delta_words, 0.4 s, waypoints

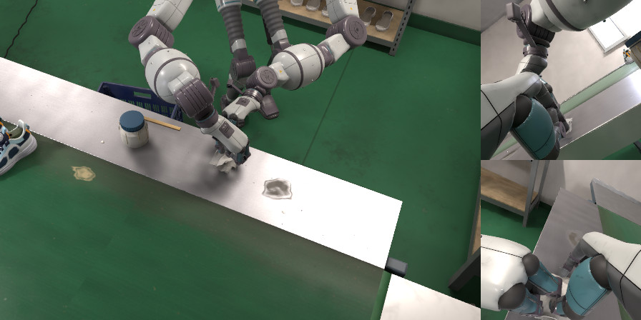R 16 1165 893, -2 99 14, 84 9 -54, 25, tips 22 27 153, 22 89 154, 9 54 92. L -8 1174 937, -30 69 -66, 28 72 63, 0, tips 30 -54 100, 27 -52 151, 8 -54 93. Camera 1997, 3 80 60, 100 -4 0

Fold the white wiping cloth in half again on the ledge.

R right 1 near 5 tipnear 1 ccw 1 tipleft 1 open 1t500500500i500500500m500500499 L right 1 down 6 near 1 tipaway 0t500499500i502509496m501499500
